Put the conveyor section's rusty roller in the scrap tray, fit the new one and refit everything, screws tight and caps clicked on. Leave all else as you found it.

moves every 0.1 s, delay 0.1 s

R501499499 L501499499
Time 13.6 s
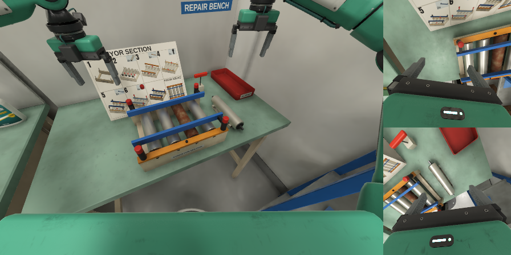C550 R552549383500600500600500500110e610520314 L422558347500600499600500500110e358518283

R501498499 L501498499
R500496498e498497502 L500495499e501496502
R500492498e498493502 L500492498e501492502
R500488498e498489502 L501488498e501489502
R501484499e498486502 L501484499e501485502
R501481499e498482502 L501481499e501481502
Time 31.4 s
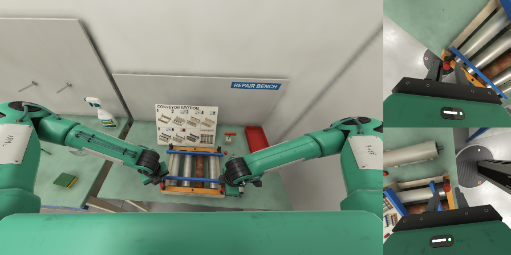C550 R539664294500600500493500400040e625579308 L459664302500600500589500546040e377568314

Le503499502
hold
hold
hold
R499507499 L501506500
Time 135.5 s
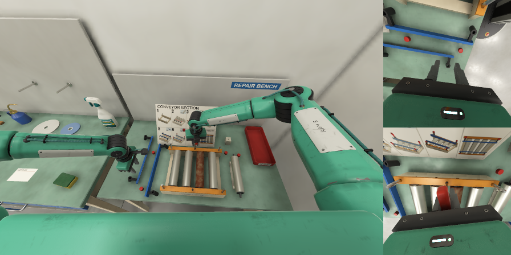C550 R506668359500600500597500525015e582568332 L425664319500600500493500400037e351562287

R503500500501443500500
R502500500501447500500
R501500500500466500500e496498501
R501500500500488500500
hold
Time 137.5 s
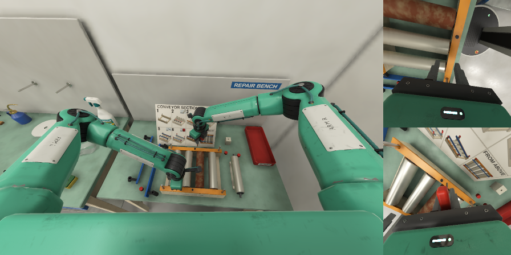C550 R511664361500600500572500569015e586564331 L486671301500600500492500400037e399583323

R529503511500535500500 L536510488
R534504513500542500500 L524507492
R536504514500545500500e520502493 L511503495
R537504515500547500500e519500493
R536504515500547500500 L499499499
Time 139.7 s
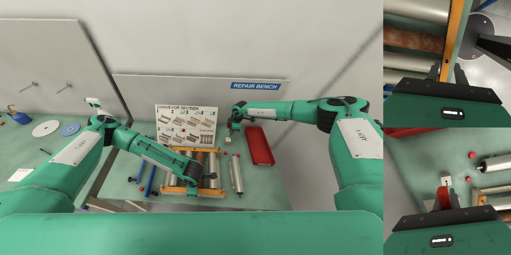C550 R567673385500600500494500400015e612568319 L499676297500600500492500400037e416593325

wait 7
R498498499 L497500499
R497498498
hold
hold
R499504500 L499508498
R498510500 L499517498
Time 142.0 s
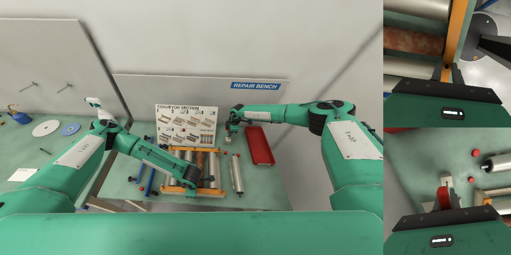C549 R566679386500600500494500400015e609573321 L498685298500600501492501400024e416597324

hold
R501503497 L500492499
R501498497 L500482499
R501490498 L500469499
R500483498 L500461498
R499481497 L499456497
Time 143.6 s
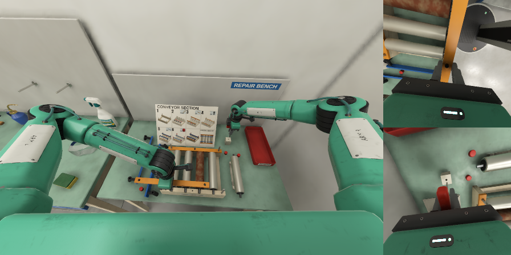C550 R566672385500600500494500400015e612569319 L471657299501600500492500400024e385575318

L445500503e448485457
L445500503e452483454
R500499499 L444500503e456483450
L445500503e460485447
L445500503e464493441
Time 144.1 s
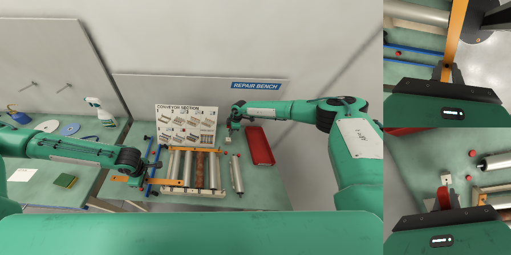C550 R566672385500600500494500400015e612569319 L442657301501600500492500400024e357565294

L445500503501500501500e467497437
L445500503
L448500503
L453500503
L465499502
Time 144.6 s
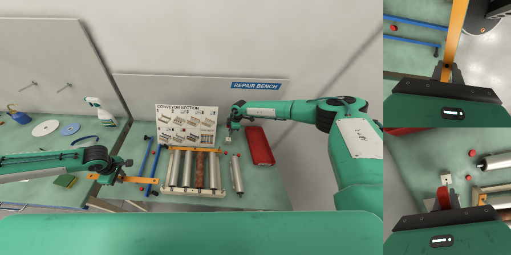C550 R566672385500600500494500400015e613569320 L413658303501600500492500400024e340562262

L477498501500499501500
L489498500
L497499499
L501499499
hold
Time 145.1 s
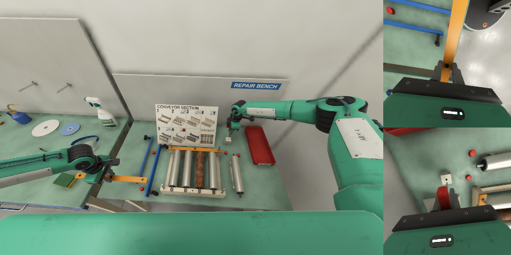C550 R566672385500600500494500400015e612569320 L401658304500600500493500400024e338561251

hold
hold
R502499499 L502498499
L503498499
R502499499
hold
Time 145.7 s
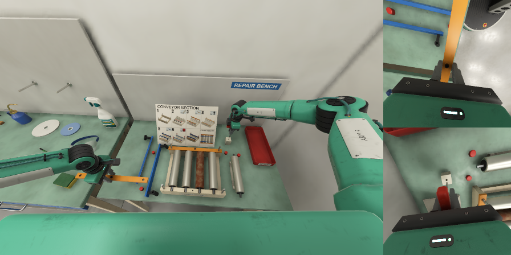C550 R566672385500600500494500400015e613569320 L402658304500600500493500400024e338561252

hold
hold
R501504499
R501510499
R501515499
R501516499
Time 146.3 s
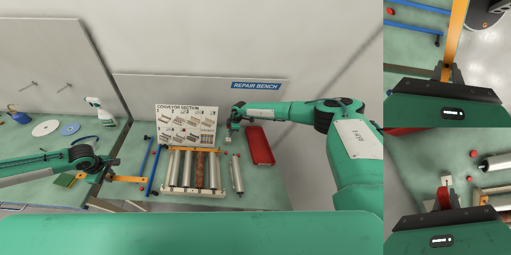C550 R566675385500600500494500400015e612570320 L402658304500600500493500400024e338561252

R501513499
R501510498
R501506498
hold
hold
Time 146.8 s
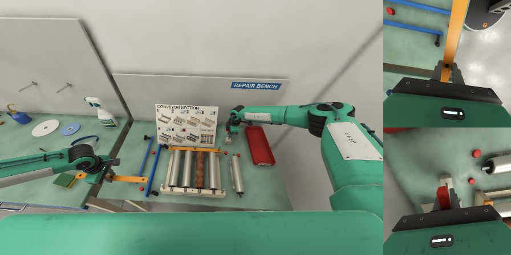C550 R566681385500600500494500400015e610574320 L402658304500600500493500400024e338561252

hold
R501504499
R501510499
R501517499e489511504
R501521499
R501518499
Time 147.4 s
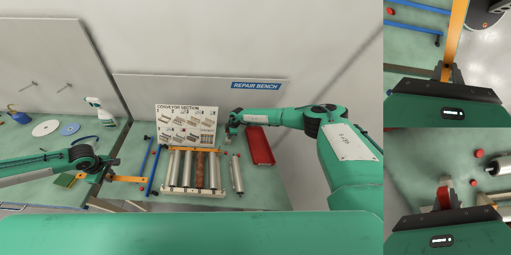C550 R566686385500600500494500400015e608577321 L402658304500600500493500400024e338561252

R501512498
R501504499
hold
hold
hold
R501500498500500500515
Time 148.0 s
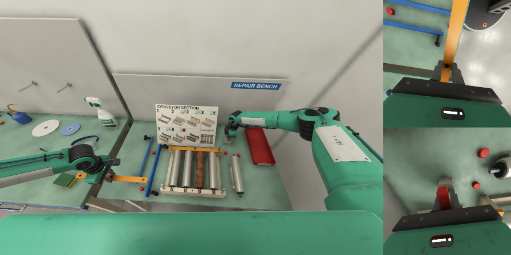C550 R567691386500600500494500400015e606581321 L402658304500600500493500400024e338561252

hold
hold
hold
R500494499
R500486499
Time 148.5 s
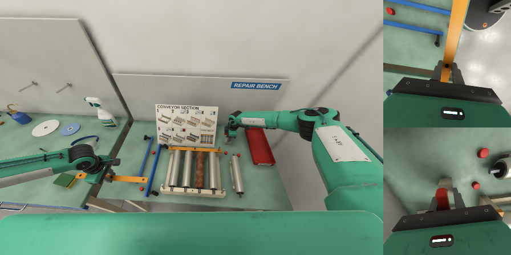C550 R567691385500600500494500400030e606581321 L402658304500600500493500400024e338561252

R501475499
R502464499
R501458499
R500456498
R495464496
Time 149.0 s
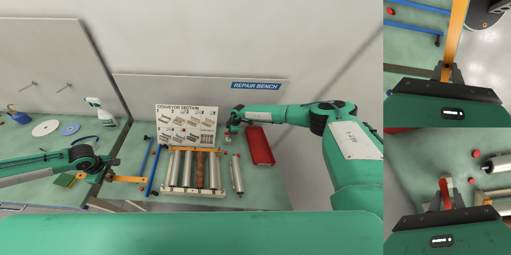C550 R567677385500600500494500400030e611572320 L402658304500600500493500400024e338561252

R488475494
R477488489e490491507
R464498484
R455506480500501500503
R451510477
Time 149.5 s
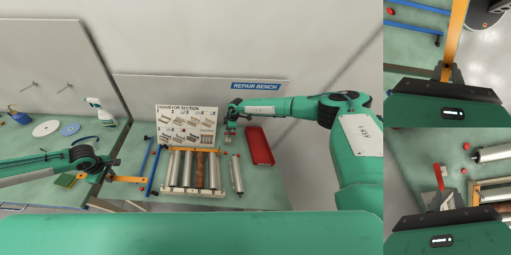C550 R557667382500600500494500400030e611565321 L402659304500600500493500400024e338561252

R451509477500500500503
R450509476500500500500
R450509477
R450509477e465508512
R451509477e464507511
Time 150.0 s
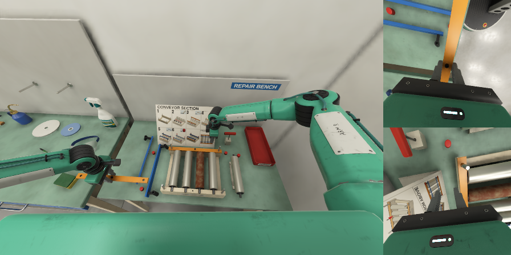C550 R530672370500600500493500400034e597569327 L402659304500600500493500400024e338561252

R453508478
R461506482500500500503
R472504487
R485502492
R495501495
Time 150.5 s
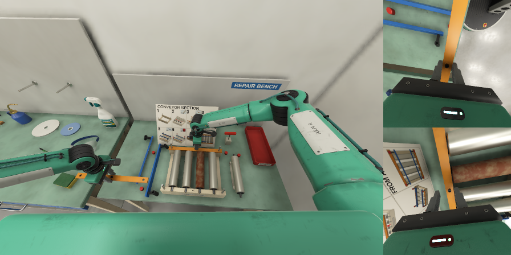C550 R507676361501600500493500400037e581571332 L402659304500600500493500400024e338561252

hold
hold
hold
hold
R502508499
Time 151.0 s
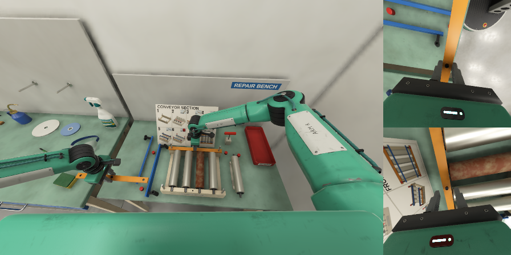C550 R506676360500600500493500400037e579572332 L402659304500600500493500400024e338561252

R502517499
R502521499
R501518500
R501511499
hold
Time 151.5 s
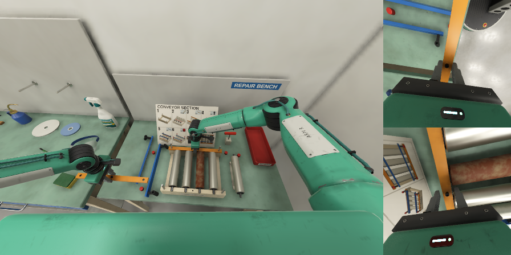C550 R506685360501600500493500400037e578577331 L402659304500600500493500400024e338561252

R501500498
R501499498500501501463
R501499499
hold
hold
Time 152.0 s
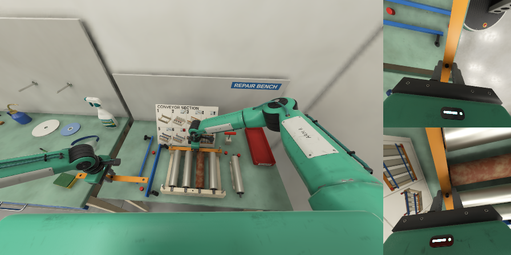C550 R506685360500600500492500400024e578578331 L402659304500600500493500400024e338561252

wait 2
R501490499
R501480499
R501468499
R501459498e507473503
R502454499
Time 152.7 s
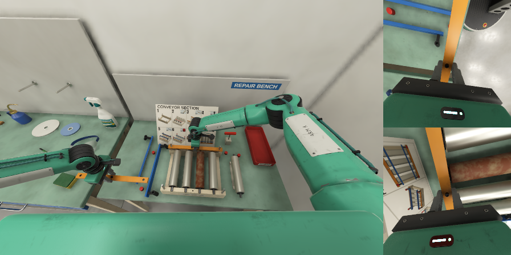C550 R506678360500600500492500400024e580574331 L402659304500600500493500400024e338561252

R503456499500499499500
R508464497500496500500
R516476494500492500500
R529489491500486500500
R540500488500480500500
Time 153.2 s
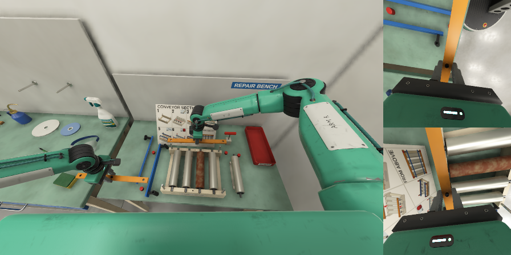C550 R509659359500600500498500400024e587560331 L402659304500600500493500400024e338561252

R549507485500476500500
R554509484500474500500e540497484
R555509483500473500500e539497482
R554510483500473500500e538498480
R554512484500473500500e538498478
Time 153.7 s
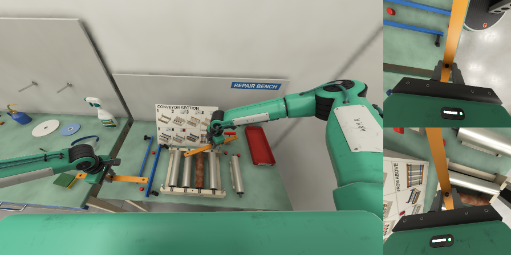C550 R533662352500600500541500409024e608558323 L402658304500600500493500400024e338561252

R553514484500473500500e540508473
R553518484500474499500e539515471
R553521484500475499500e538518468
R550522484500475500500e533519468
R550523485500475500500e530519467
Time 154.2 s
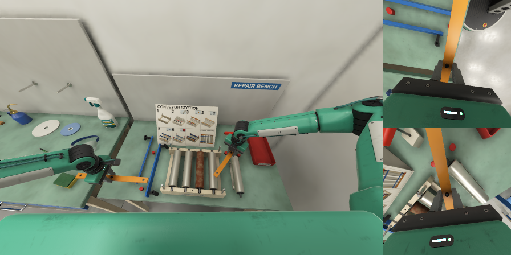C550 R561671344500600500580500439024e629562308 L402658304500600500493500400024e338561252

R549523486500476500500e527514468
R546522486500477500500e521510473
R536516488500481499500
R526512491501486499500e510506485
R515509495500492500500e507507489
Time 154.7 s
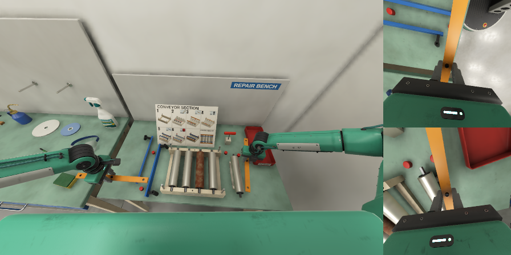C549 R585683337500600500598500478024e641569293 L402658305500600500493500400024e337561252

R510508496500496500500e504509492
R506509498500497500500
R506512497500497500500
R506513497500497500500
R505514498501497500500
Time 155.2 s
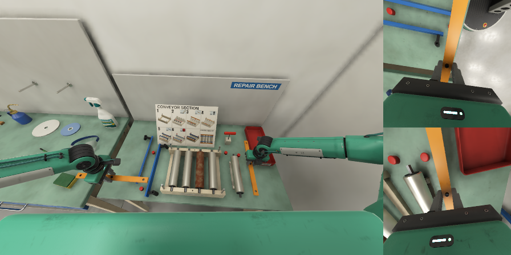C550 R591689335500600500599500488024e643573289 L402658305500600500493500400024e338561252

R504521498
R503528497500499500500
R502525498500499500500
R501517499
R500508499
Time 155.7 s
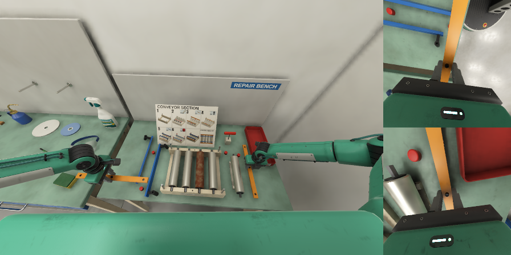C550 R593701334500600500600500492024e641579291 L402658305500600500493500400024e337561252

hold
hold
hold
hold
hold
R500500499500500500510
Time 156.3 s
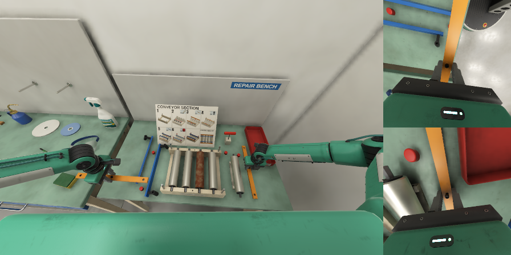C550 R593704334500600500600500492024e640580292 L402658305500600500493500400024e338561252

hold
hold
hold
R501495499
R501487499
R499476499500501500500
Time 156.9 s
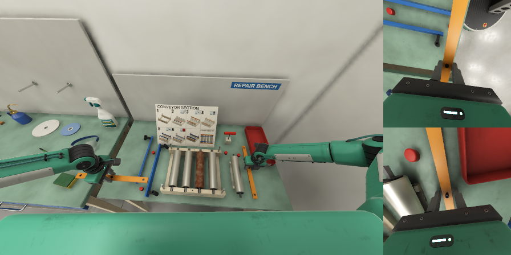C550 R593703334500600500600500492034e640580292 L402658305500600500493500400024e338561252

R497466499500503500500e509481494
R495466499500506501500e507483495
R493477498500509500500
R490487498500511500503
R488492498500514500500
